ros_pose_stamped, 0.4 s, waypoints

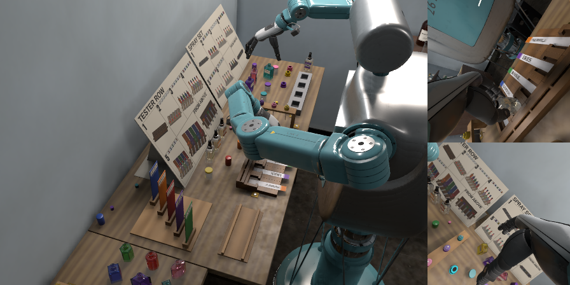R 464 -403 238, 0 0 -100, 99 17 0, 96, tips 15 -12 123, 24 105 124, 6 106 125. L 365 -149 71, 1 -31 -95, 100 -1 2, 21, tips 16 -27 124, 23 -63 126, 6 -63 125. Base. Camera 148 934 1030, 27 -69 -67, -93 -36 0
right_pose: {position: {x: 0.4644, y: -0.4031, z: 0.2384}, orientation: {x: -0.644, y: -0.765, z: -0.001, w: 0.001}}
right_gripper: {position: 0.0960}
right_thumb: {thumb_x: 0.0151, thumb_y: -0.0119, thumb_z: 0.1231}
right_index: {index_x: 0.0240, index_y: 0.1050, index_z: 0.1245}
right_middle: {middle_x: 0.0060, middle_y: 0.1060, middle_z: 0.1253}
left_pose: {position: {x: 0.3651, y: -0.1489, z: 0.0715}, orientation: {x: 0.701, y: 0.696, z: -0.104, w: 0.114}}
left_gripper: {position: 0.0206}
left_thumb: {thumb_x: 0.0157, thumb_y: -0.0274, thumb_z: 0.1241}
left_index: {index_x: 0.0233, index_y: -0.0631, index_z: 0.1255}
left_middle: {middle_x: 0.0060, middle_y: -0.0629, middle_z: 0.1248}
base: {forward: 0.0000, left: 0.0000, turn_left: 0.000}

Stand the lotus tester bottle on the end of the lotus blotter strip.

right_gripper: {position: 0.0655}
right_thumb: {thumb_x: 0.0153, thumb_y: 0.0075, thumb_z: 0.1243}
right_index: {index_x: 0.0239, index_y: 0.0830, index_z: 0.1255}
right_middle: {middle_x: 0.0059, middle_y: 0.0864, middle_z: 0.1253}
left_pose: {position: {x: 0.3651, y: -0.1491, z: 0.0714}, orientation: {x: 0.701, y: 0.696, z: -0.104, w: 0.115}}
left_gripper: {position: 0.0248}
left_thumb: {thumb_x: 0.0160, thumb_y: -0.0245, thumb_z: 0.1242}
left_index: {index_x: 0.0237, index_y: -0.0659, index_z: 0.1256}
left_middle: {middle_x: 0.0060, middle_y: -0.0642, middle_z: 0.1249}
